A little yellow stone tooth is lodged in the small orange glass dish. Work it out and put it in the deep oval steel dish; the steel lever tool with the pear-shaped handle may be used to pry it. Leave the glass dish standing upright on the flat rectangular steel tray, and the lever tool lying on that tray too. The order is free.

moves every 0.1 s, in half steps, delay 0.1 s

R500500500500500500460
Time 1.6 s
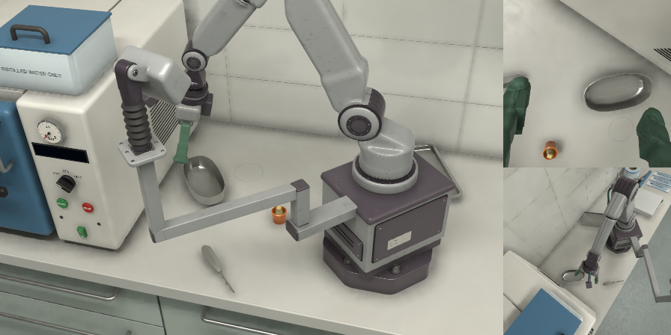C538 R453702530477596513504488599100

R503502500498496501460
R507504502496492501460
R512504506494488499460
R516506508493482500478
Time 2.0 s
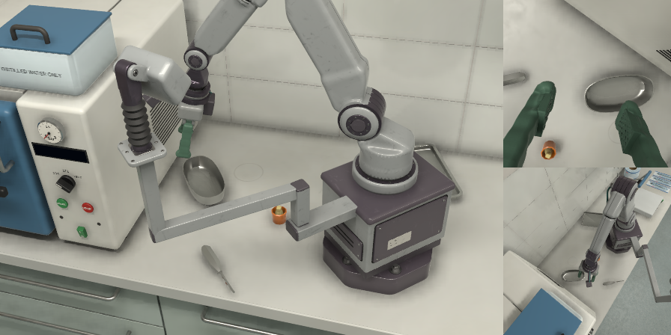C538 R454702531476596510500490599049

R519508508490480500500
R520510507490480500500
R522512506491480502500
R522512506490480503500
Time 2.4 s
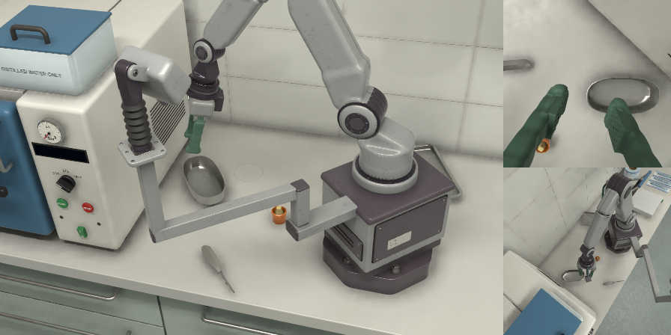C538 R458704532475597500485496599037

R525514506490478503500
R526516505490476503500
R526518505490476503500
R529520506490476503500
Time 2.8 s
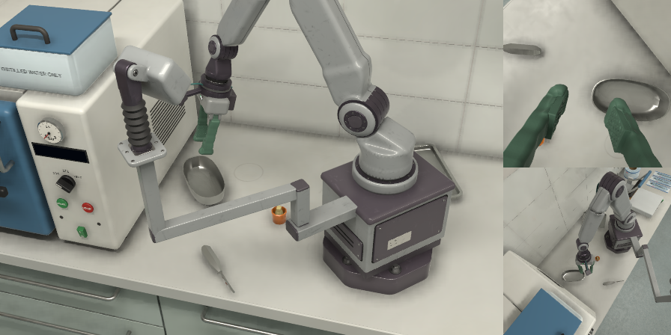C538 R463707533473596489472503596037

R532522506489476506500
R534524505488476507500
R537528502488474507500
R538530501487472510500
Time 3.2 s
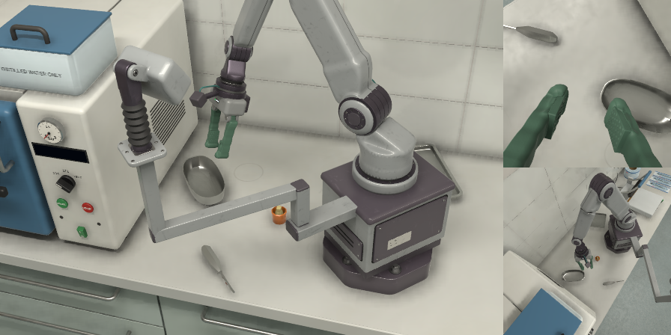C538 R470712535473593474453510588037

R542532499488474511500
R546536498490474513500
R549540498488472514500
R551542494488470514500
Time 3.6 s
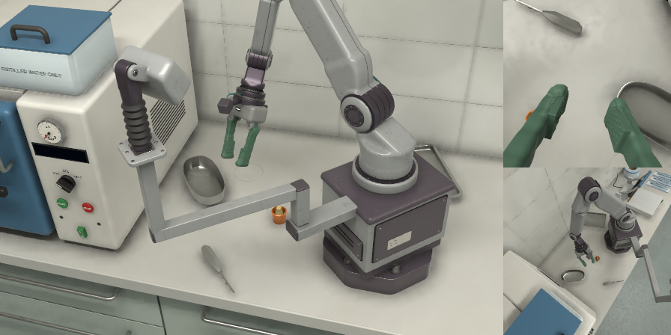C538 R480720535471587461436513575037

R554544492489470516500
R557548489489470518500
R562550486490470520500
R562550483491470522500
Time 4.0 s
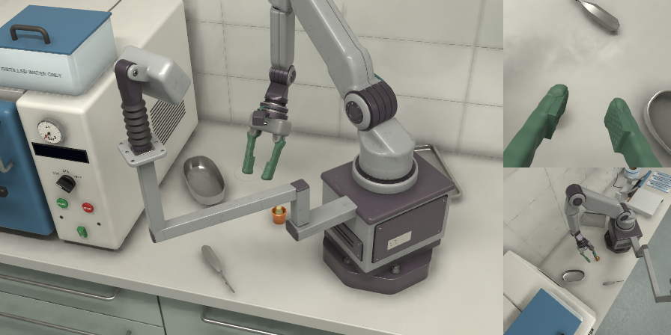C538 R492730533470579446419509558037

R555546483493474518500
R542536486495480514500
R524520492499488508500
R509508498500494503500
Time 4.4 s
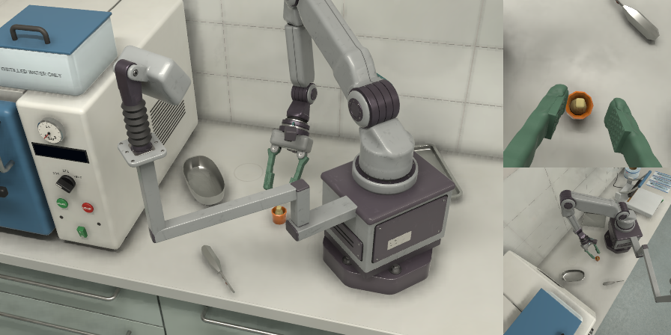C538 R502739530470572437410500544037

hold
R500500500
hold
R498510494
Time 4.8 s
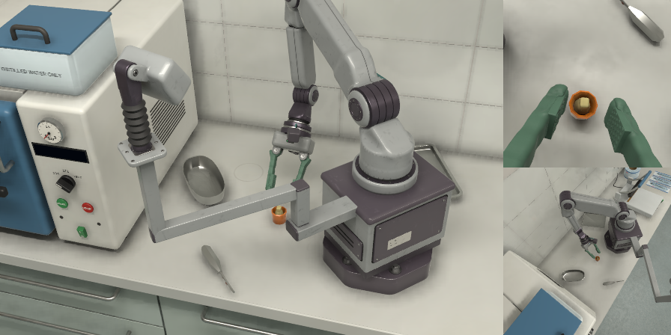C538 R503740530471572437409500542037

R493524488
R490532483
R490530483
R493524488
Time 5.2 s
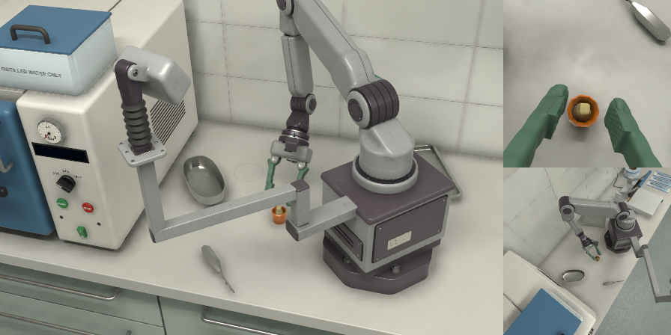C538 R501745527471572437409500542037

R497514492
R499508496
hold
hold
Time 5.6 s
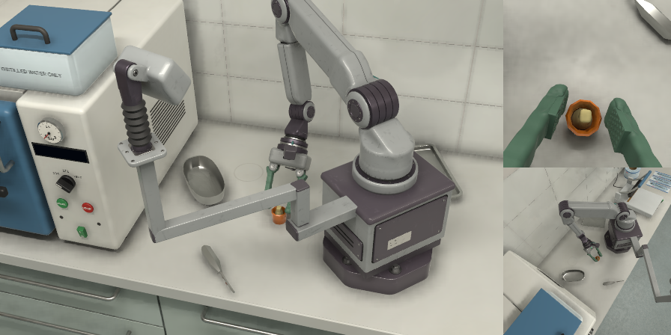C538 R501748526471572437409500542037

R500498500501500502470
hold
R500500500
hold
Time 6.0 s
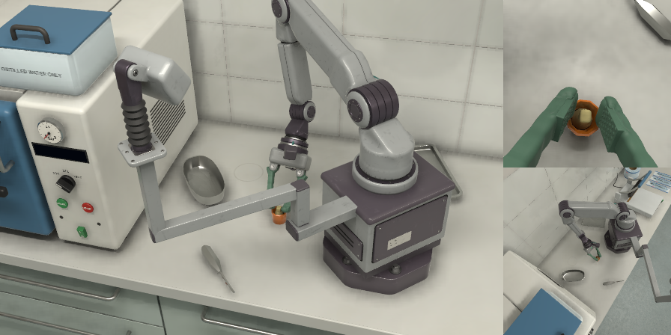C538 R501748526470572437409499542020

hold
R500498500
R500492500
R500484500
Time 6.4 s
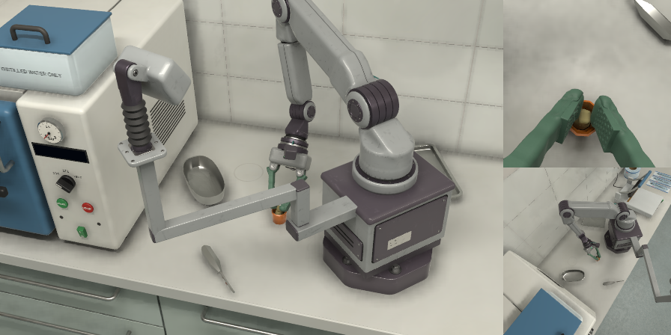C538 R501747526470572437409499542010

R500478500
R500476500
R500474500
R500480500
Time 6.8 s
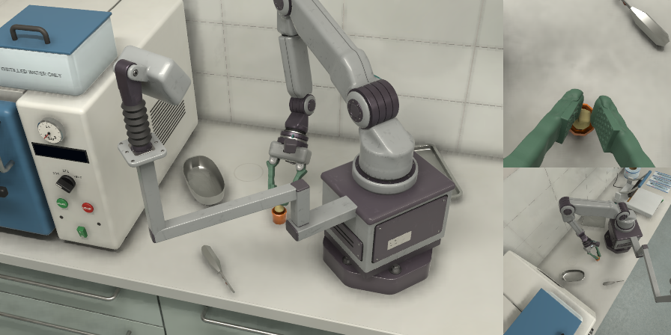C538 R501742526470572438409499542010

hold
hold
R496500501499502498500
R475498514500510500500
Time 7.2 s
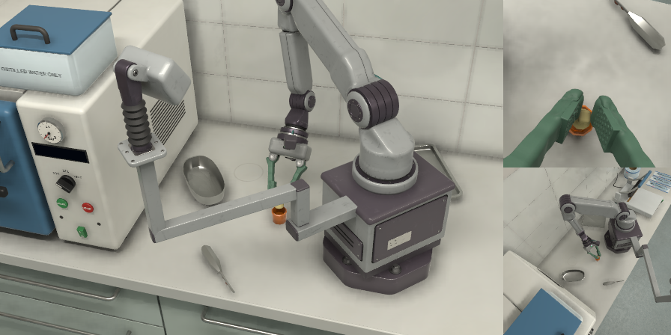C538 R501741526470572437409499542010

R449494529501520502500
R427492543501528502500
R414492552501532502500
R409490556501536502500
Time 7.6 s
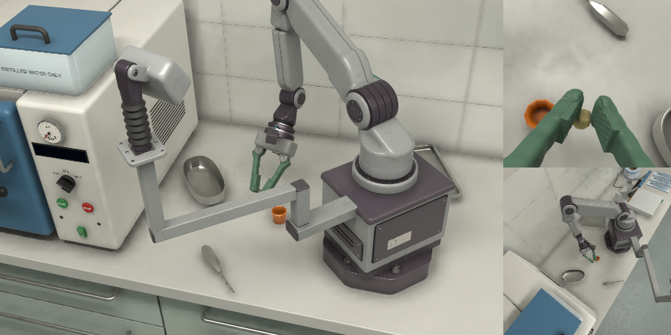C538 R491740531462572442416499554010

R409490556500536503500
R411500555500536503500
R414514555501536502500
R429532551500534500500
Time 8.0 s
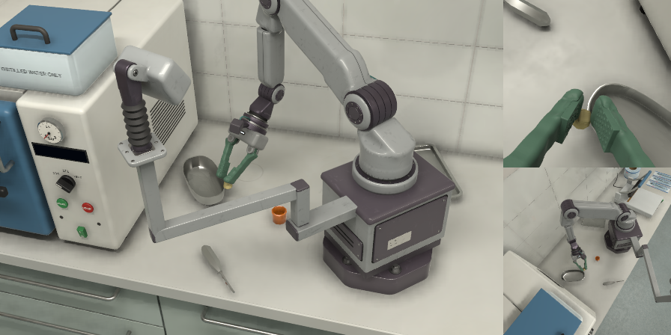C538 R471738543448572453432499573010

R447546543499530498500
R468544527499520498500
R483536518500512500500
R494526509
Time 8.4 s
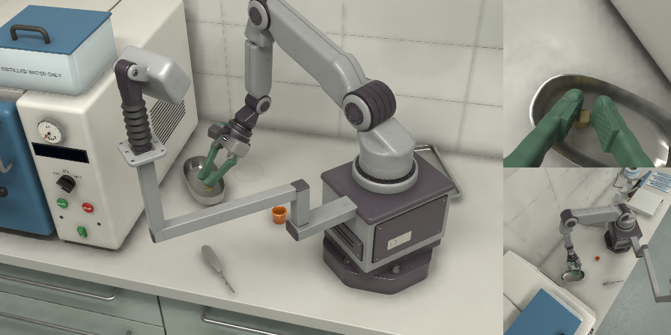C538 R458747552440572464449500586010

R500518503
hold
R500504500502502499500
hold
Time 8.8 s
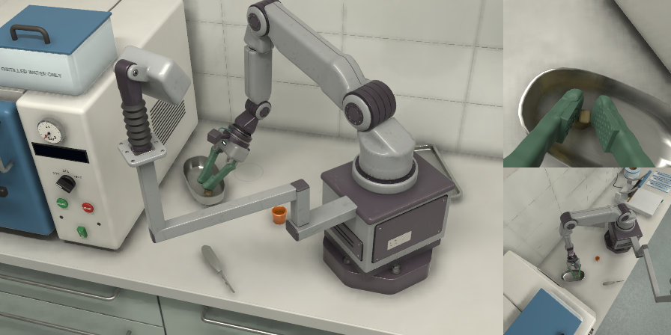C538 R458750552439571466451500587010

hold
R500504500500500500517
hold
R500502500
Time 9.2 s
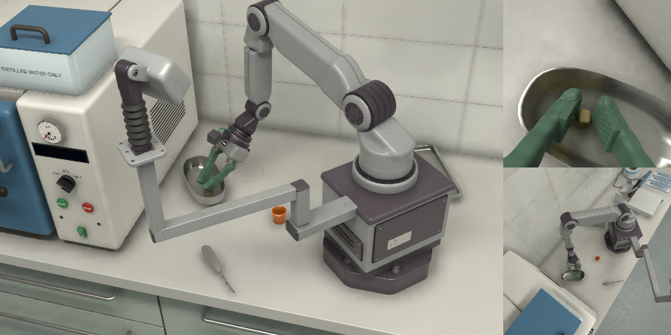C538 R458750552439572466451499587020

hold
R502498499
R502484499
R500468500
R498460501
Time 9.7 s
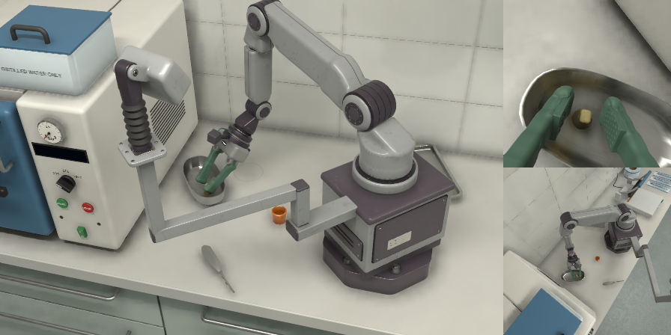C538 R458749552439572466451499587027

R500460500
R500474500
hold
hold
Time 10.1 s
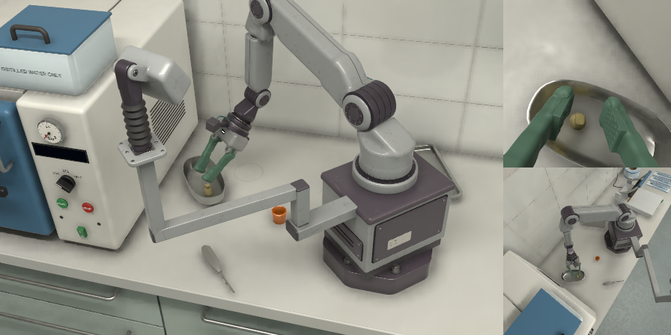C538 R458741552439572466451499587027

hold
R526502488500492500527
R555502473502484499500
R578504461503478498500
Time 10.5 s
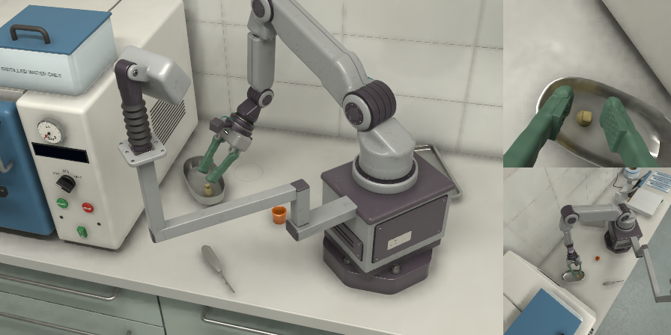C538 R462741551441572464448499585033

R594506452502474496500
R601506449500472497500
R601508449500470497500
R601510449502470496500
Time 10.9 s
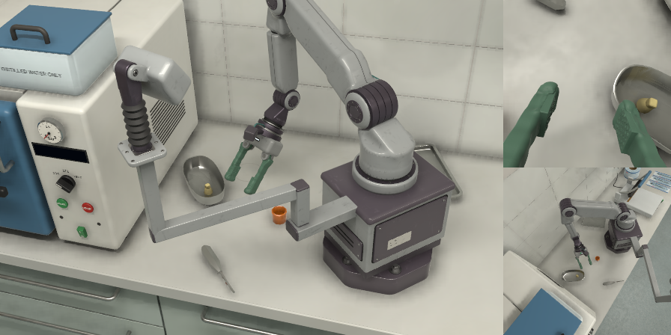C538 R482743541449574455433499574054

R598510451502472496500
R580508460500476497500
R557508469500482497500
R531506484
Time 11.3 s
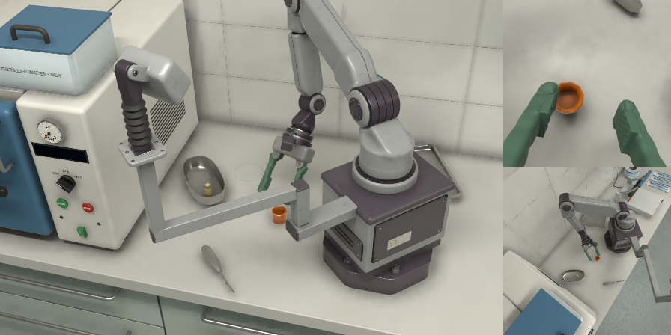C538 R501745532459575448420499560054

R511502494
hold
hold
R495518494
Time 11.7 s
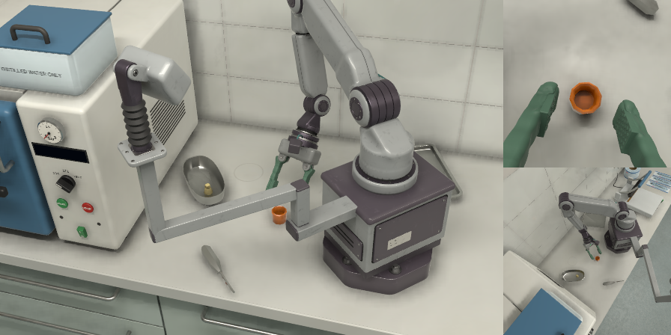C538 R503745530461575447419499559054

R490534487
R489536486
R492528489
R494520492
